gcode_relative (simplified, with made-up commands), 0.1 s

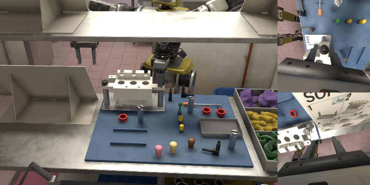R 491 -201 1111, 0 0 -100, 34 -94 0, 54. L 403 115 1030, 0 0 -100, 99 14 0, 40. Base. Camera 1380 448 1637, -77 -35 -54, -40 91 -2

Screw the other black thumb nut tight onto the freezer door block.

T2 G91 G1 X0.0 Y0.0 Z0.0 A0.0 B0.0 C0.2 S34.6
